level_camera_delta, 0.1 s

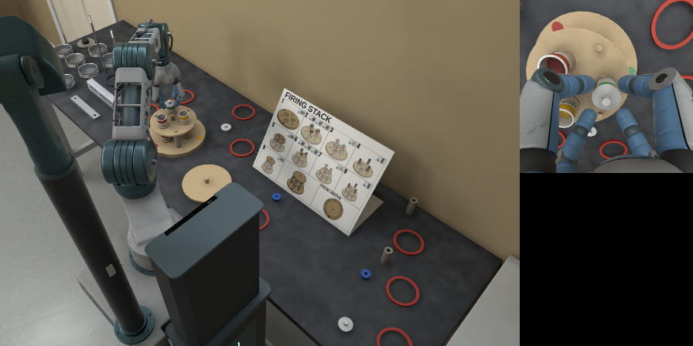R -325 1001 1262, 0 100 0, 49 0 87, 45, tips 0 -32 157, 32 0 157, 0 32 157, -32 0 157. Base. Camera 1907, 0 74 67, 100 0 0

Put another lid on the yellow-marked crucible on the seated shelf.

R501488501500500500501t500500500i501500500m500500500r500500500 B500500500
